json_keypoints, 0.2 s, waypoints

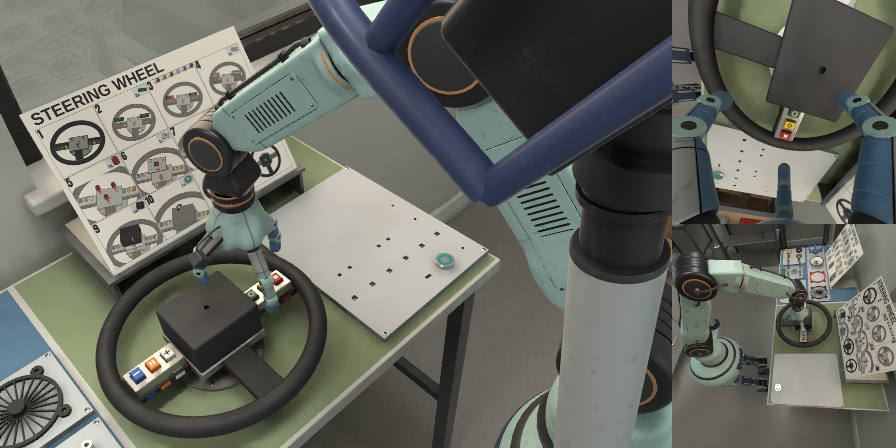R 461 124 138, 0 0 -100, 96 -29 0, 126, tips 0 -71 147, 61 36 147, -62 36 147. Base. Camera -84 494 823, 51 -53 -68, -75 -66 -5
{"arm": {"points": [460.6, 123.6, 258.0, 390.9, 145.2, 137.9, 530.8, 102.6, 138.1], "thumb": [0.0, -71.1, 147.0], "index": [61.3, 35.6, 146.9], "middle": [-61.7, 35.8, 146.7]}, "base": [0.0, 0.0, 0.000]}

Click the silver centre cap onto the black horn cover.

{"arm": {"points": [440.6, 85.1, 258.0, 381.4, 111.8, 137.9, 500.3, 59.0, 138.1], "thumb": [0.0, -65.1, 147.0], "index": [51.3, 29.6, 146.9], "middle": [-51.7, 29.8, 146.7]}}
